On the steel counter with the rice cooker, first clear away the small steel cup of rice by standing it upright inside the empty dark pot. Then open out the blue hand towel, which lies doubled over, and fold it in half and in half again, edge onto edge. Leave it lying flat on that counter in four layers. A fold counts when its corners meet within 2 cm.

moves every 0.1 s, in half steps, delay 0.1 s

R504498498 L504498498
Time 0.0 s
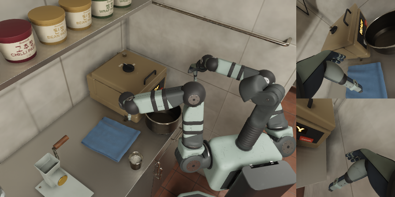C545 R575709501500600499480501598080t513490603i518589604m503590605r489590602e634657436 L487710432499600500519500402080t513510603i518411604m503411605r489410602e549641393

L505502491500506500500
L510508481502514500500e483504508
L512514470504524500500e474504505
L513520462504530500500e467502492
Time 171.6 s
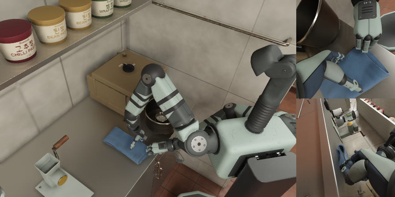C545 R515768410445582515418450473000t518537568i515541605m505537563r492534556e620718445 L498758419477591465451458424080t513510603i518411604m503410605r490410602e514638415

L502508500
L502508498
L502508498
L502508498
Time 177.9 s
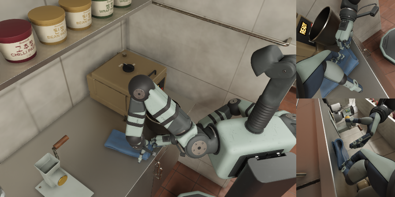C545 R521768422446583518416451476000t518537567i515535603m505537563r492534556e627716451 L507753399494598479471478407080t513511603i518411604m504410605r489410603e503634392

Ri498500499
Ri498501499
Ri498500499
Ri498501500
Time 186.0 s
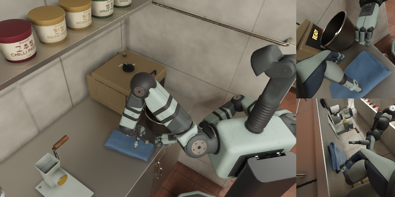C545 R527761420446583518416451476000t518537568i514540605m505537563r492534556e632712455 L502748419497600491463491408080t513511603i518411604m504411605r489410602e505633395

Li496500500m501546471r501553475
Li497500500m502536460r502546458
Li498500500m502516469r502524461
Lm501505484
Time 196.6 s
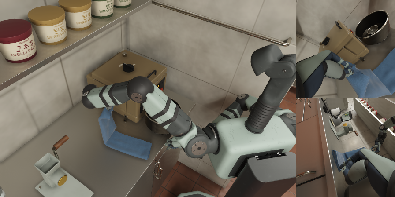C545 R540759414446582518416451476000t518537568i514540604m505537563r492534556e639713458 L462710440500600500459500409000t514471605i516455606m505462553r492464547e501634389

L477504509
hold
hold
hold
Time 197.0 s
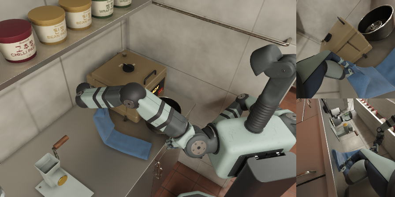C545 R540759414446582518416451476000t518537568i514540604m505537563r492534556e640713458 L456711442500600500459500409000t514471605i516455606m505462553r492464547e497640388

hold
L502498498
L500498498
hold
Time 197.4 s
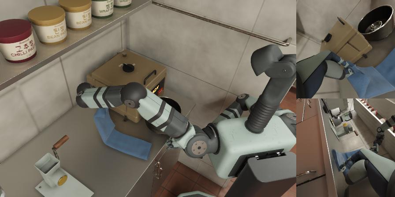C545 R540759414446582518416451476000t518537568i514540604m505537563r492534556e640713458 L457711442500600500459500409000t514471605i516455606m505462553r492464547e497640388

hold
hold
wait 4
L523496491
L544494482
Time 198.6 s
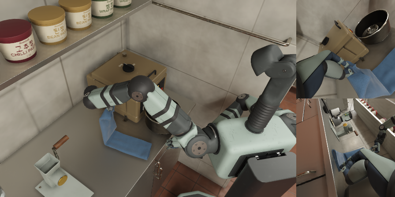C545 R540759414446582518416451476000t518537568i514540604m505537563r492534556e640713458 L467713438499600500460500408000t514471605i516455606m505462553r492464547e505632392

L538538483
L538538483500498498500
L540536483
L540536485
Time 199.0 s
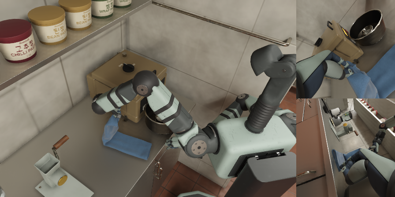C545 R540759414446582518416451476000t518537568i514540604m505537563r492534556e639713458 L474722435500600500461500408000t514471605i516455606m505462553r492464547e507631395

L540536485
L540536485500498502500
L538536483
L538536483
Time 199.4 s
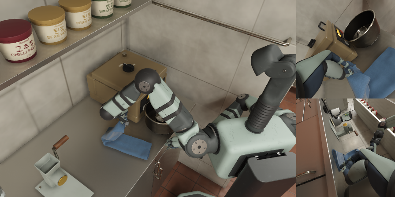C545 R540759414446582518416451476000t518537568i514540604m505537563r492534556e639713458 L483730432499600500462500407000t514471605i516455606m505462553r492464547e509632399

L538536485
L535530488500498498500
L521516491
L507504495500500500500
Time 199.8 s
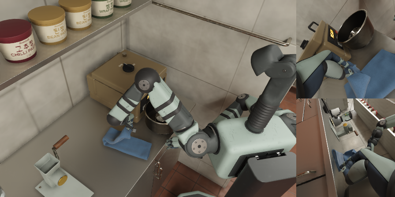C545 R540759414446582518416451476000t518537568i514540604m505537563r492534556e639713458 L490738430500600500463500407000t514471605i516455606m505462553r492464547e508633401

hold
hold
hold
R476502503
R449504508
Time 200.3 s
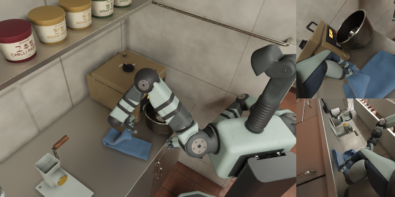C545 R540759414446582518416451476000t518537568i514540604m505537563r492534556e639713458 L490738429500600500463500407000t514471605i516455606m505462553r492464547e508633401

R433504510
R431504511e453504478
R435504508e457508475
R442506507
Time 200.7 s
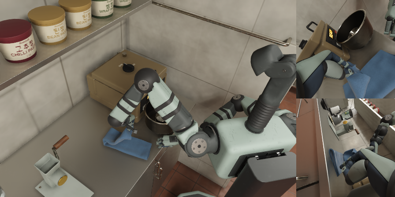C545 R527760417446583518416451476000t518537568i514540604m505537563r492534556e630713454 L489738429500600500463500407000t514471605i516455606m505462553r492464547e508634401

R456510505
R472512503
R486516502
R492520499
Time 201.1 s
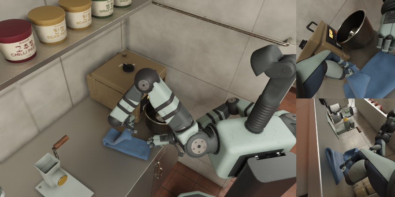C545 R516762419447583518416451476000t518537568i514540604m505537563r492534556e623714450 L489738429500600500463500407000t514471605i516455606m505462553r492464547e508633401

R496522499
R498520500 L506498497
R500512498 L515498494
L525498491
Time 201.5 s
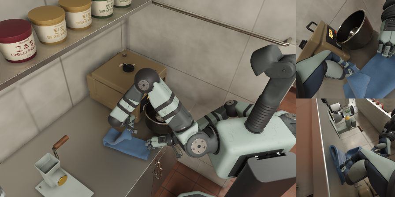C545 R515767419446583518416451476000t518537568i514540604m505537563r492534556e621716448 L490738429500600500463500407000t514471605i516455606m505462553r492464547e508633401

L529498490
L529498490
L529498488
L529498488
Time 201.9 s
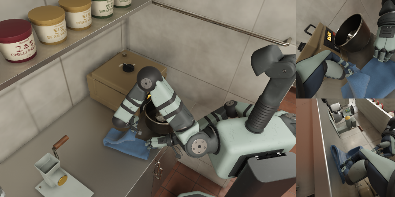C545 R515767419446582518416450476000t518537568i514540605m505537563r492534556e621716447 L496738427500600500463500407000t514471605i516455606m505462553r492464547e511631402

L529496490
L527496491
L519498492
hold
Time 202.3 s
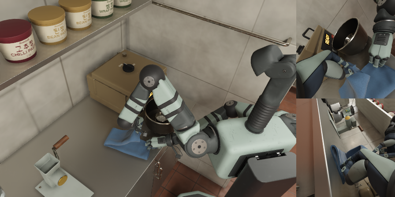C545 R515767419446582518416450476000t518537568i514540605m505537563r492534556e621716447 L501737426500600500463500407000t514471605i516455606m505462553r492464547e512630402

hold
hold
hold
hold
R514480496
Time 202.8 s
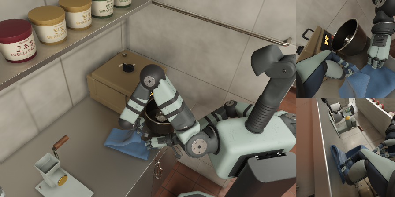C545 R514767419446582518416450476000t518537568i514540605m505537563r492534556e621716447 L502738425500600500463500407000t514471605i516455606m505462553r492464547e512630402

R527462493e521486522
R545460490e534488528
R563468490e542488531
R579476488e550490532
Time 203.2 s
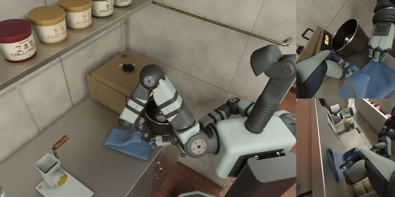C545 R521761417446583518416451476000t518537568i514540605m505537563r492534556e625714451 L501738425500600500463500407000t514471605i516455606m505462553r492464547e512630402

R585482487e556492529 L504500498498500502500
R575488489e549496522 L507514493496498502500
R559490491e538498515 L512528486492498503500
R533494494 L512534484492498503500
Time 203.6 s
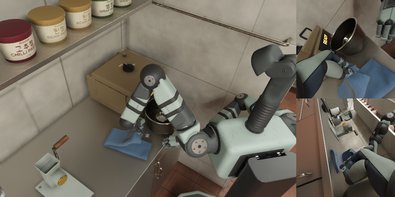C545 R539757415446582518416450476000t518537568i514540605m505537563r492534556e639712458 L503741424498600497464497407000t514471605i516455606m505462553r492464547e512631404

L512534484492498503500
L514536484492498503500
L516536484492498503500
L516534486494498503500
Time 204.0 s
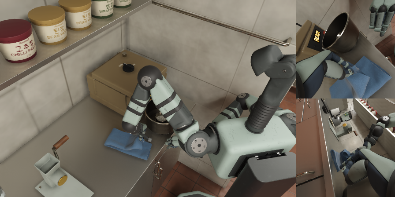C545 R540757415446582518416451476000t518537568i514540605m505537563r492534556e639712458 L505748421497600492465491407000t514471605i516456606m505462553r492464547e510635407

L517532490496498502500
L517528492
L517526494
L517524494502500500500
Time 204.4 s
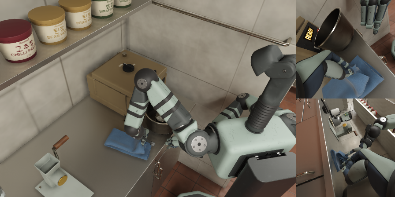C545 R540757415446582518416451476000t518537568i514540605m505537563r492534556e639712458 L508755419496599490466489407000t514471605i516456606m505462553r492464547e507640409

L518522496504500500500
L516522498504500500500
L518522500506500497500
L518522498506500497500
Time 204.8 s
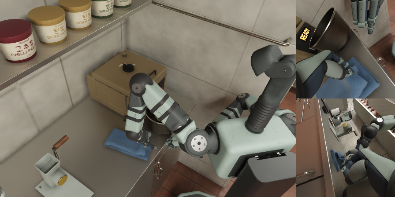C545 R540757414446582518416451476000t518537568i514540605m505537563r492534556e639712458 L511760419497600492466491406000t514471605i516456606m505462553r492464547e503646409

L516520498506500499500
L510514499
L506504499
hold
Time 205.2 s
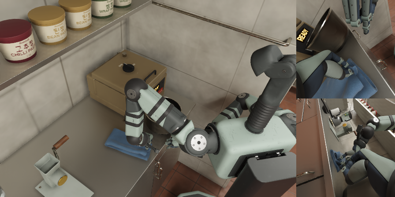C545 R540757414446582518416451476000t518537568i514540605m505537563r492534556e639712458 L513764419497600495466495406000t514471605i516456606m505462553r492464547e498651408

hold
hold
L500484500502500498500
L498470502506502497500
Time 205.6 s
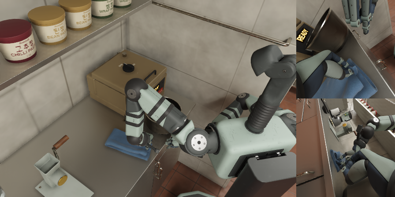C545 R540757415446582518416451476000t518537568i514540605m505537563r492534556e639712458 L513764419498600495466495406000t514471605i516456606m505462553r492464547e498651408

L499470508513504494500
L503480510521508491500
L503488512527510491500
L503490512527510491500
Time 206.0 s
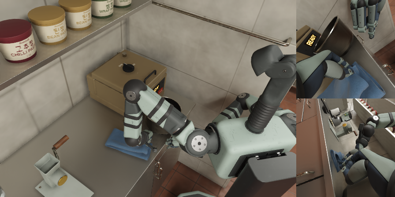C545 R540757415446582518416451476000t518537568i514540605m505537563r492534556e639712458 L513759421503600507462507408000t514471605i516455606m505462553r492464547e497649403

L503492512523508491500
L505494507517506494500
L504496503510504497500
hold
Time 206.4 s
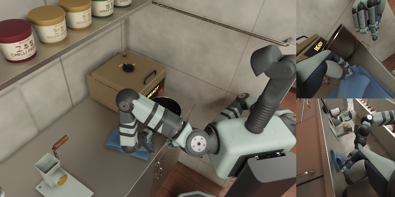C545 R540757414446582518416451476000t518537568i514540605m505537563r492534556e639712458 L514757424509597521458523412000t514470605i516455606m505462553r492464547e491654396

hold
hold
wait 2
L505500507507500495500
L508500517513500492500
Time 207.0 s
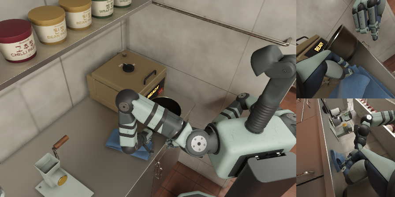C545 R540757415446582518416451476000t518537568i514540605m505537563r492534556e639712458 L514757425510597522458524413000t514470605i516455606m505462553r492464547e491655395

L506504513510498497500
L502508504504498500500
L501508494
L501504488498500502500
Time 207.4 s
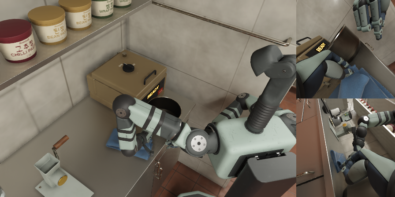C545 R540757414446582518416451476000t518537568i514540605m505537563r492534556e639712458 L515759427513595528459530414000t514470605i516455606m505462553r492464547e488659393

L500504486494498503500
L500504484490498503500
L498506482489500505500
L498508484489500507500
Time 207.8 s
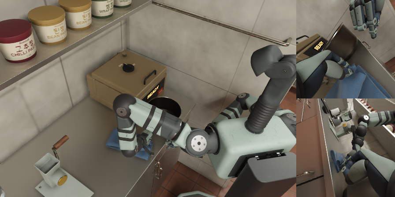C545 R540757414446582518416451476000t518537568i514540605m505537563r492534556e639712458 L514760424511597523459525412000t514470605i516455606m505462553r492464547e488658393

L500510486489498505500
L502510484487498506500
L502510486487498506500
L501510488487500506500
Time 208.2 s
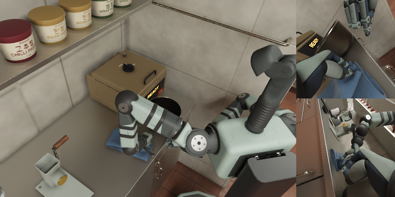C545 R540757415446582518416451476000t518537568i514540605m505537563r492534556e639712458 L513762421506599514460515410000t514470605i516455606m505462553r492464547e490657396

L501510490489500505500
L501508494491498505500
hold
hold
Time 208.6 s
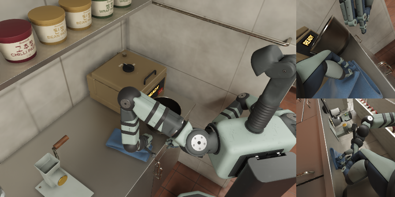C545 R540757415446582518416451476000t518537568i514540605m505537563r492534556e639712458 L513764419502600507460507409000t514471605i516455606m505462553r492464547e492655400

L496486500500502500500
L492472503500504500500
L491464505500506500500
L488460503500508500500
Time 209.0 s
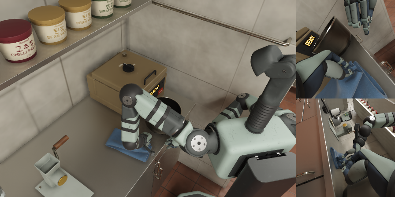C545 R540757414446582518416451476000t518537568i514540605m505537563r492534556e639712458 L512761420502600506458507409000t514471605i516455606m505462553r492464547e494652401

L484458498500510500500
L479460491502512500500
L475470479504512498500
L476484469506510497500
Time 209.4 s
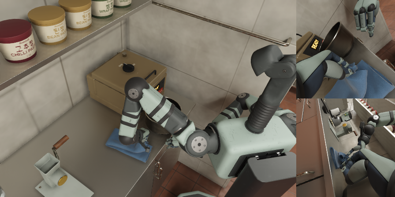C545 R540757415446582518416451476000t518537568i514540605m505537563r492534556e639712458 L507752419503600507451508413000t514471605i516455606m505462553r492464547e499645401

L477496465507508495500
L481502464507508495500
L491504477506504497500
hold
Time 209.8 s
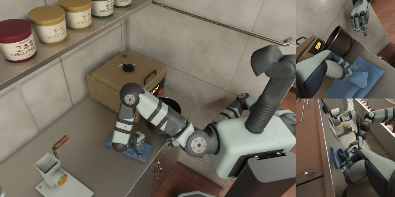C545 R540757414446582518416451476000t518537568i514540605m505537563r492534556e639712458 L503752412507599511447513417000t514471605i515455606m505462553r492464547e495646395

L504498500
hold
L502498498
hold
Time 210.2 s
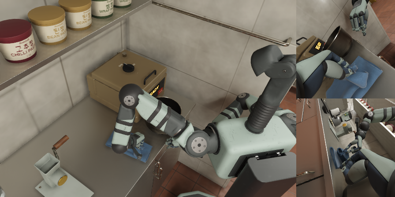C545 R540757415446582518416451476000t518537568i514540605m505537563r492534556e640712458 L503752412507599512447514417000t514471605i515455606m505462553r492464547e494647394

L501502492502500500500
L500510482504500498500
L499518476504500498500
L500522480504498498500
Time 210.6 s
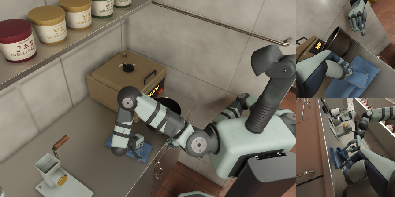C545 R540757415446582518416451476000t518537568i514540605m505537563r492534556e639712458 L502754410508599513447516417000t514470605i515455606m505462553r492464547e493649393

L504524485
L507524491500498500500
L507524495500496502500
L508522497
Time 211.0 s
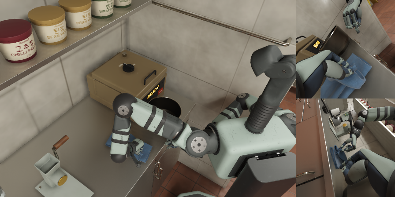C545 R540757414446582518416451476000t518537568i514540605m505537563r492534556e639712458 L503759407509599515448517416000t514470605i515455606m505462553r492464547e489654390

L507516495500498500500
L504508498
hold
hold
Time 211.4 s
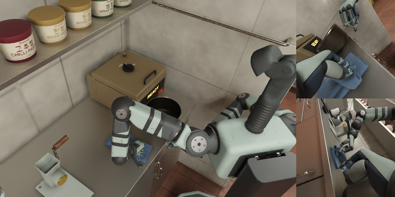C545 R540757415446582518416451476000t518537568i514540605m505537563r492534556e639712458 L503762407508599515449517415000t514470605i516455606m505462553r492464547e487657388

hold
L506496501
L510494503
L515496506500498500500
L519498508500496500500
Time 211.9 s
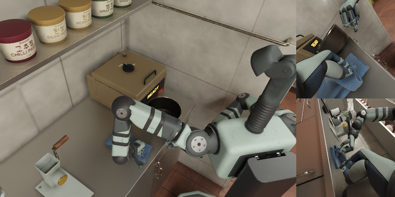C545 R540757415446582518416451476000t518537568i514540605m505537563r492534556e639712458 L504762408508599515450517415000t514470605i516455606m505462553r492464547e488657389

L522500511498492502500
L520502512498492502500
L519502510496494502500
L519504510496494502500
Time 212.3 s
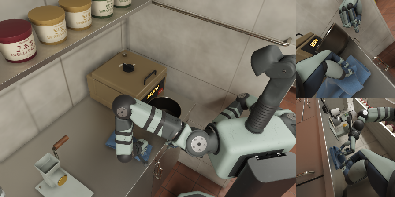C545 R540757415446582518416451476000t518537568i514540605m505537563r492534556e639712458 L508762410507599514454515413000t514470605i516455606m505462553r492464547e488656390

L517504510496496502500
L513502508496496500500
L509502505496496500500
L506502503496496502500
